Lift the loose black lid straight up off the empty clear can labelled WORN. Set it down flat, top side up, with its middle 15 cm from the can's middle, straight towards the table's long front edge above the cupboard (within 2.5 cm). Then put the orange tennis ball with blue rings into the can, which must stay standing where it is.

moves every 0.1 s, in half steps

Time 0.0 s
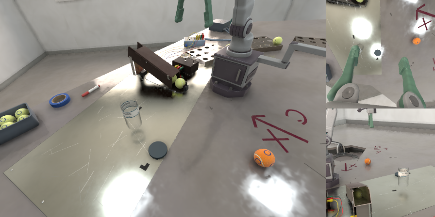C543 R519533382500600499571500429100

hold
R496512494
R489530484500502502500
R477552471498506504500
R469572459496510508500
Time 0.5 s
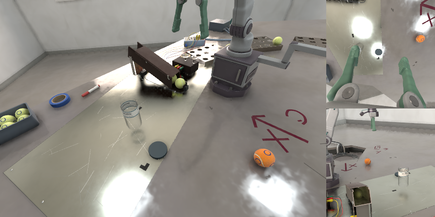C543 R515541377497600499569501427100

R466584453494514514500
R462588451491518518500
R460588451489522520500
R460590451489522520500
R460590449491522520500
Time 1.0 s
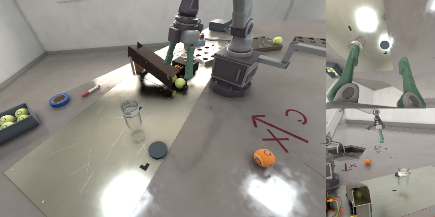C543 R505566364481598493554505416100

R460588449491522520500
R460588449489522520500
R460590449489522522500
R460588449489522522500
R462588449489520520500
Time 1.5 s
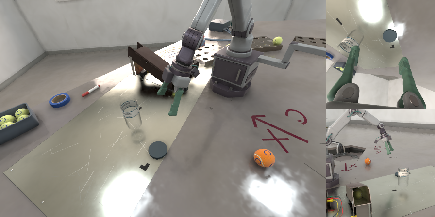C543 R494591350462592492534505406100

R460588451489520520500
R460588451489522520500
R462590453489522520500
R467594457491520520500
R475590467491516516500
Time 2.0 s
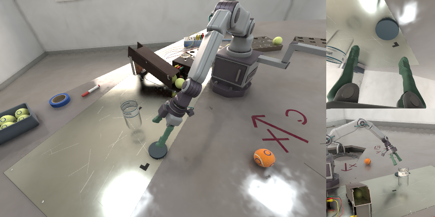C543 R484616338445584494514502401100

R483580479494510512500
R490566490496506508500
R494550496
R496528498
R498510498
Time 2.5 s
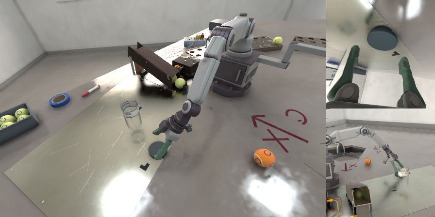C543 R482630336442581494510500400100

hold
hold
R500500502
R494510502
R490522504
R492530504
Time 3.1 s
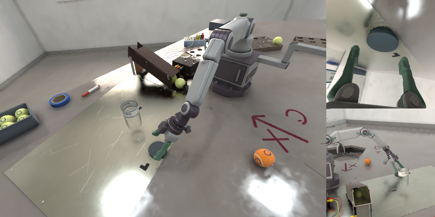C543 R481632336442581494510500401100

R496532502
R498528500
R500520500
R500510500
hold
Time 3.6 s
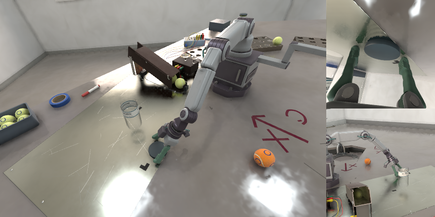C543 R480639336441581494510500401100

hold
R500500500500500500478
hold
hold
hold
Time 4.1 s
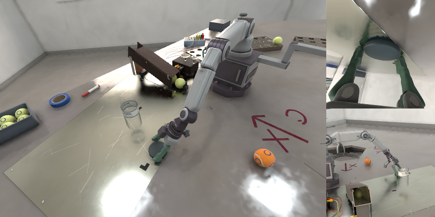C543 R480639336441581494510500401083

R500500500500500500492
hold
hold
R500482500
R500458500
